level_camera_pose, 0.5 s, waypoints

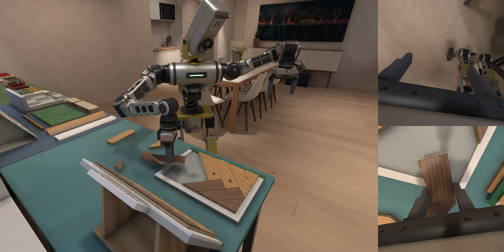R -81 457 658, -1 100 -9, -9 -9 -99, 49. L 457 280 952, 0 100 0, -99 0 -14, 110. Base. Camera 531, 0 44 90, 100 1 0
R480614415499600491491491401049 L614570488500600500401500486110 B500500500

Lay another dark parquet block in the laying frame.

R499617399502599489514489402044
